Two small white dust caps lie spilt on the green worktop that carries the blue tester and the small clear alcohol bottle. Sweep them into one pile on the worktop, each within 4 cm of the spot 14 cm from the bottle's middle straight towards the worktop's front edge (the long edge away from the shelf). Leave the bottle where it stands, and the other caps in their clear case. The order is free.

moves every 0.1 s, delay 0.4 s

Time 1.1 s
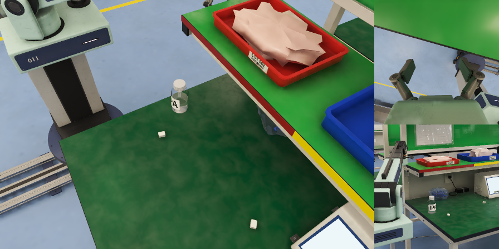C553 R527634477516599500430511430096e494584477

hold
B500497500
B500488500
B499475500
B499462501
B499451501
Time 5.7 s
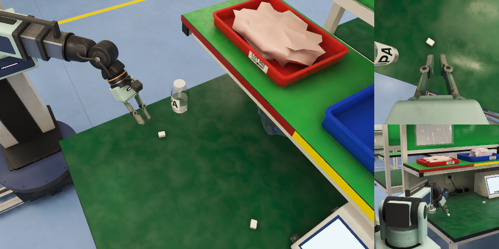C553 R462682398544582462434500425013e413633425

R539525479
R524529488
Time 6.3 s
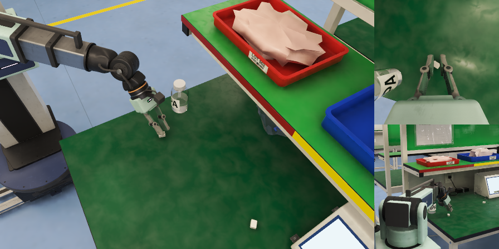C553 R479686389543582462434500425013e430637416

R477504520501500502500
R473504523502500502500
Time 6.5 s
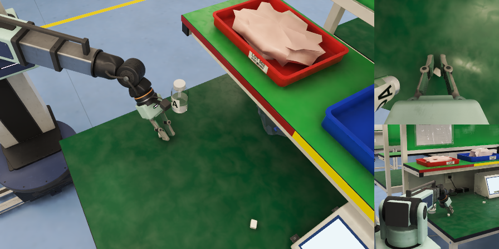C553 R482691388543582462434500425013e433641415

R469504526
R467504528502500502500
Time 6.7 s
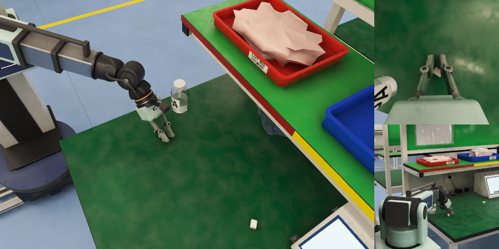C553 R481693389544581461434500425013e432642416

R466504529502500503500
R469504526
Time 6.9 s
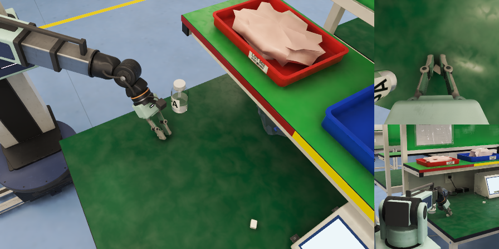C553 R478693391544581461434500425013e429642419

R473504522
R481504516
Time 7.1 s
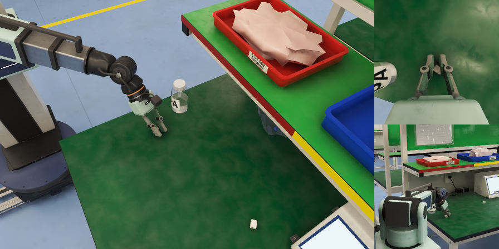C553 R474693395544581462434500425013e425642422

hold
hold
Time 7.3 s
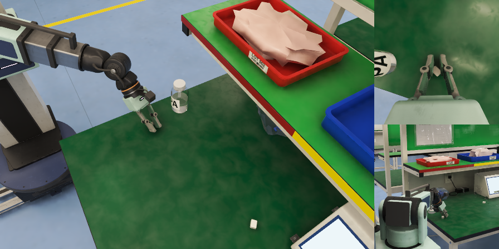C553 R469693399544582462434500425013e420642425

hold
hold
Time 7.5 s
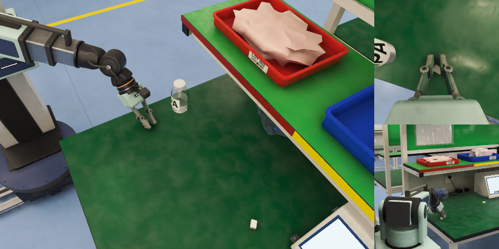C553 R465693403543582462434500425013e416641428

hold
R505494493501501499500
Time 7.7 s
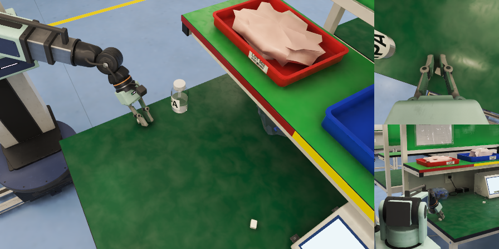C553 R463693405543582462434500425013e414641430

R515484483501502498500
R530477467500504496500
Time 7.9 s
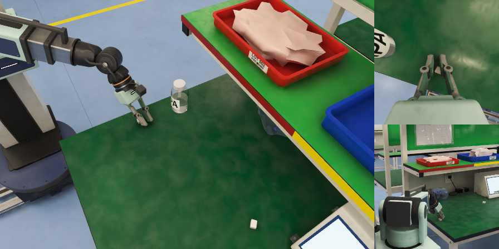C553 R462693405543582462434500425013e414641430

R541477455499504496500
R549482447499504497500
R553488442498504498500
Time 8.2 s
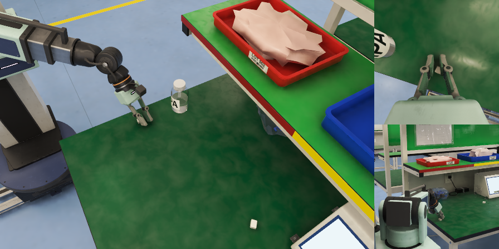C553 R463692404543582463434500425013e414641430

R555492441498504498500
R555496441498504498500
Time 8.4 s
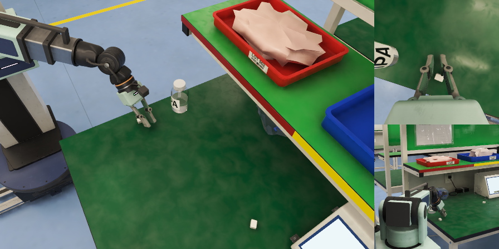C553 R467688399544581462432502426013e417639427

R554499440499504499500
R554501440499503499500
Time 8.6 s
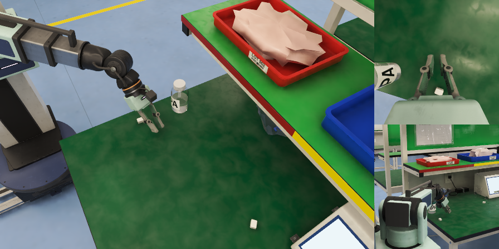C553 R475686391544581461431503428013e423637421

R554502440499503500500
R555504441
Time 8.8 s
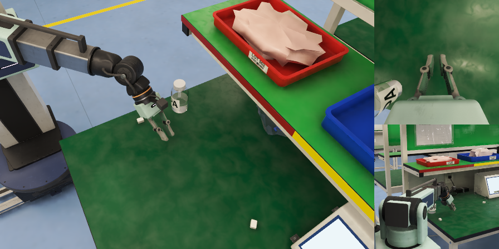C553 R483685382544580459429502429013e432636413

R555505441499502500500
R555506441
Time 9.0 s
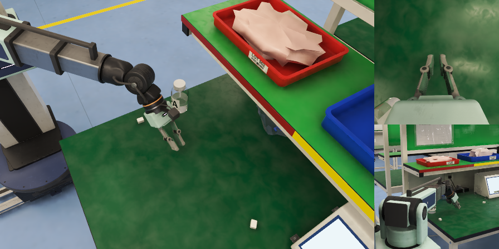C553 R492684372543579458428503431013e441636406

R554506441499501500500
R553507442498501500500
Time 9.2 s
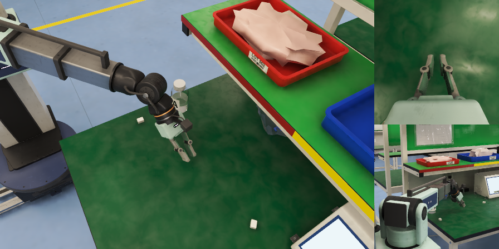C553 R500685363543579457427502432013e450637397

R549507447
R543507454
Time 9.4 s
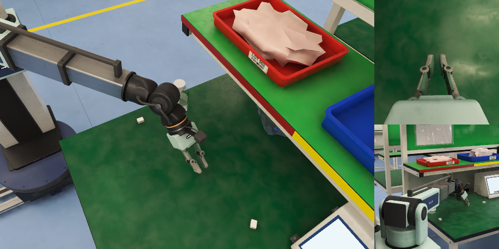C553 R508686354542579456426502432013e459638389

R533505464499500501500
R524504473
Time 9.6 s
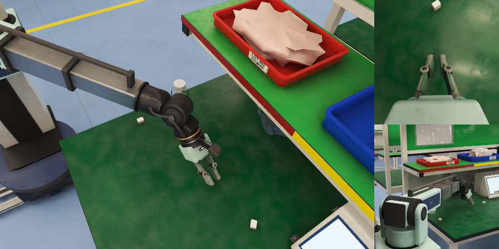C553 R517687344542579456426502433013e468639381

R514502484
R507501492
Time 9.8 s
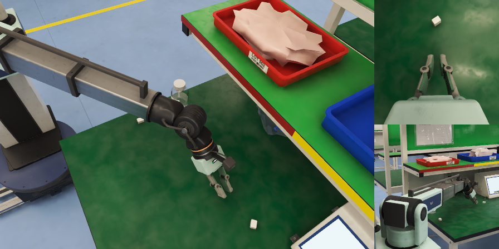C553 R524688336542579455426501433013e476640373

hold
hold
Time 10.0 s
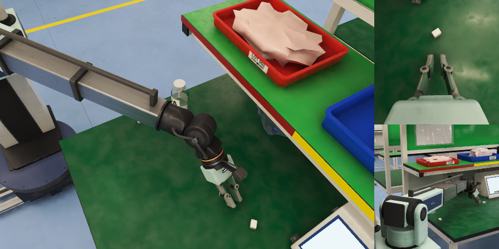C553 R530689330541579454426500433013e482641367

hold
R508494491
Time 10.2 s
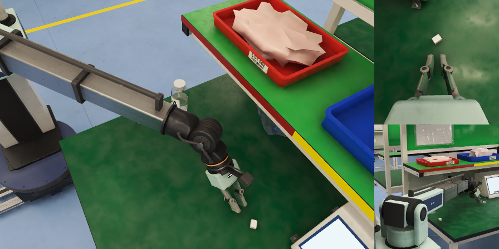C553 R532689327541579454426500433013e486641364

R517488481500499499500
R528485469
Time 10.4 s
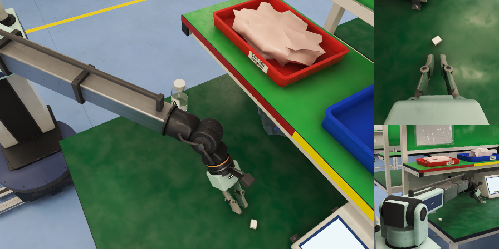C553 R532689327541579454426500433013e486641363

R534488462
R535498462
R531507466499499499500
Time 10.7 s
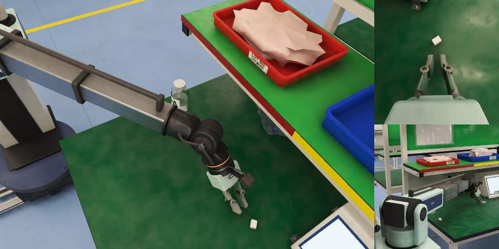C553 R532689327541579454426500433013e486641363

R520516478
R508521490
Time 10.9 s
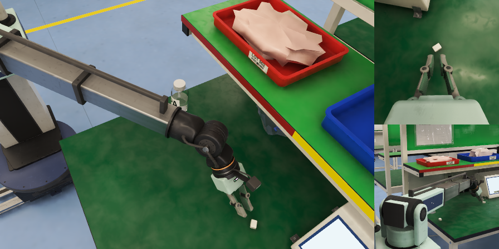C553 R536686323542579454426500433013e490639359

R497518503
R489511512
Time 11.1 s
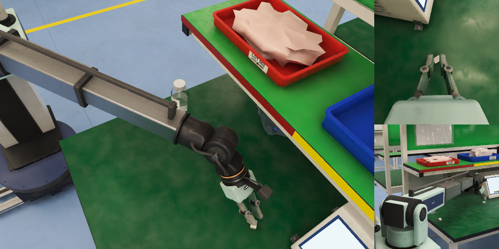C553 R541685316542579455426500432013e495638353

R483504518
R479501521
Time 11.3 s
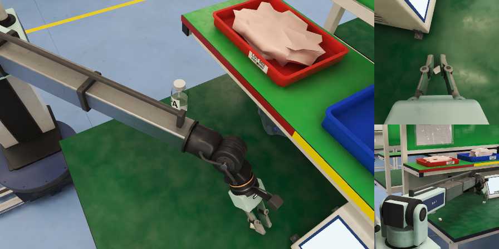C553 R546687312542578454427500432013e499640349

R476500524
R474500527
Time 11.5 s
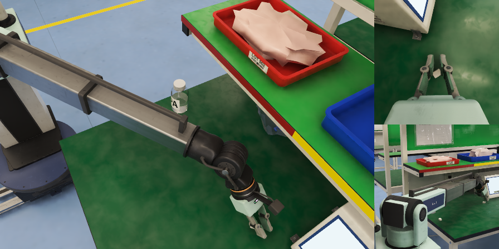C553 R546690311543578454427500432013e499643348

R472500529
R471501531
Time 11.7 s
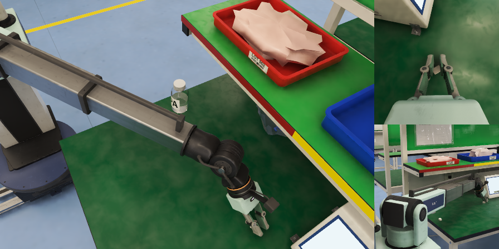C553 R544691314543578454427500432013e497644351

R471501531
R470500531
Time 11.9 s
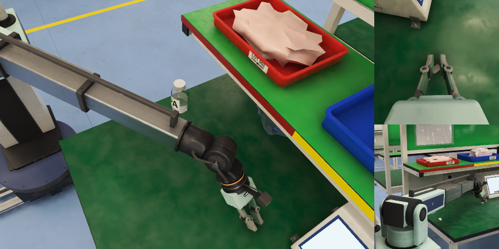C553 R540691317543578454427500432013e493644354

R470500531
R470500531
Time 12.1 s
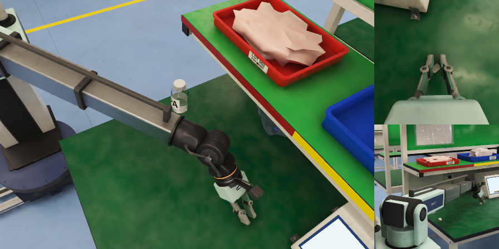C553 R536691322543578454427500432013e489644358

R470500531
R470500531
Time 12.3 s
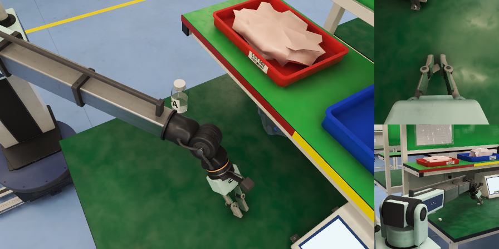C553 R532691327543578454427500432013e485644363

R470500531501500501500
R470500531
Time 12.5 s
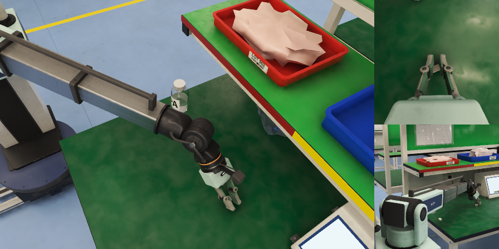C553 R527691331543578454427500432013e480644368

R470500531
R470500532501500501500
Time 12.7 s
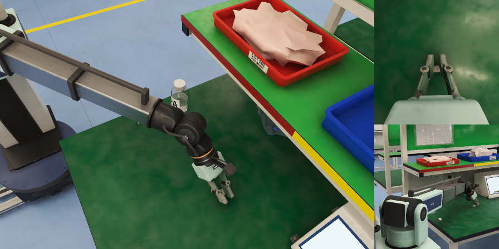C553 R522691336543578454427500432013e475644372

R470500532
R470500531501500502500
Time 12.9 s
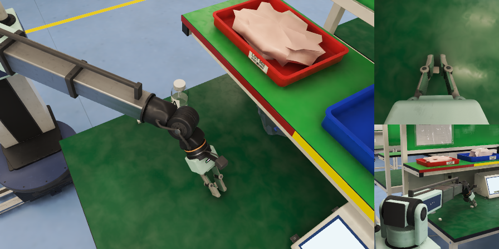C553 R518691341543578454427500432013e471644377

R470500531
R470500531
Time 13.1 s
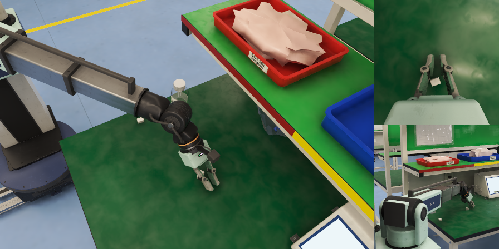C553 R513691346543578455427500432013e466644381

R470500532501500501500
R470500531502500501500
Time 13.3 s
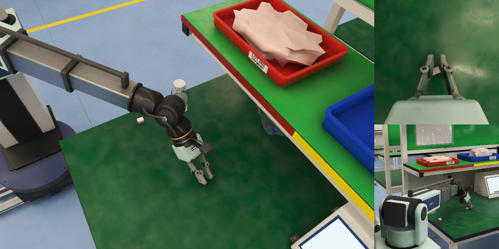C553 R509691351542579455427500432013e461643386

R470500531
R470500531
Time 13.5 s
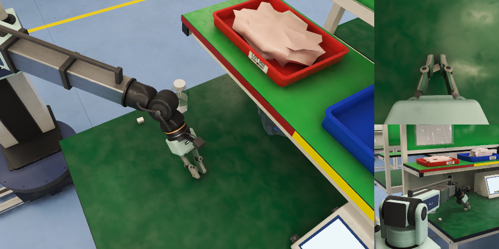C553 R504691356542579455427500432013e457643390

R470501532501500501500
R470500531501500501500
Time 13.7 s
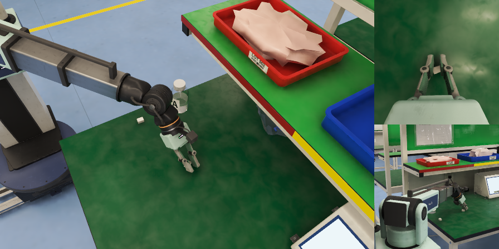C553 R499691361541579455427500432013e453643395

R470500531
R470500531501500501500
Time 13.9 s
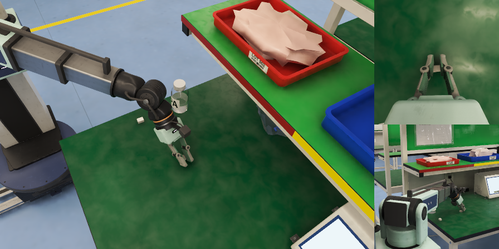C553 R495691366541580456427500432013e448642399

R470501531501500501500
R469501531501500502500
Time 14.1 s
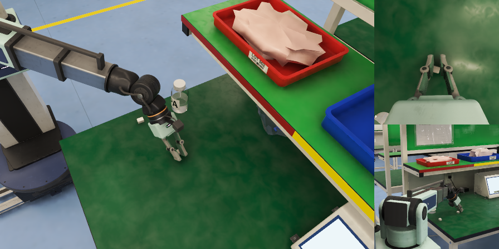C553 R490691371541580457427500432013e443642403

R469501531
R470500531501500501500
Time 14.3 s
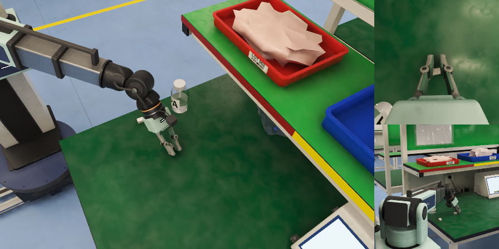C553 R486691376540581457427500432013e439642407

R470500531501500501500
R471500531
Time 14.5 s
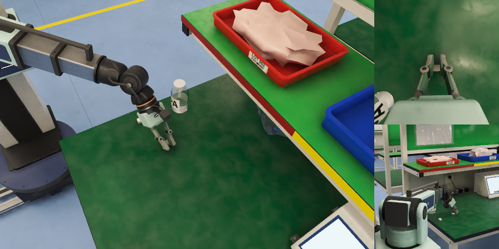C553 R481691381540581457427500432013e434641411

R473500528501500501500
R477500523
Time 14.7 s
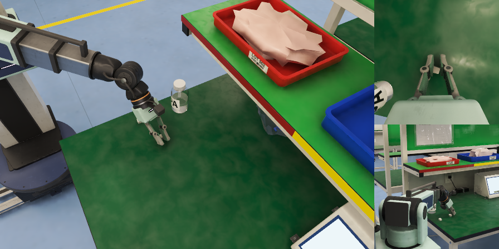C553 R476692386539582458427500432013e430641416

R485500516
hold
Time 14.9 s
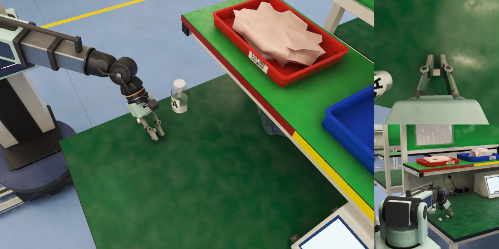C553 R472692391539582458427500432013e425641420

R497500504
R499500501
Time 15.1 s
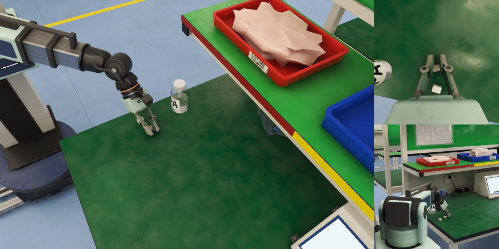C553 R467692395539582458427500432013e421640424

hold
hold
